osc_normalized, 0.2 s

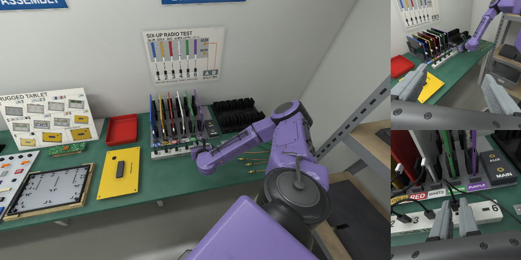R 482 -406 871, 75 -44 -50, -51 -86 0, 16. L 383 217 1187, 13 -95 -29, -98 -8 -18, 94. Base. Head -42 47. Camera 109 -54 1534, 51 -46 -73, -67 -74 0

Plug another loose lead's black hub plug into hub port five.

[0.008, -0.001, -0.024, 0.009, 0.020, -0.014, 1.00, 0.000, 0.000, 0.000, 0.000, 0.000, 0.000, -1.00, 0.000, 0.000, 0.000, 0.000, 0.000]
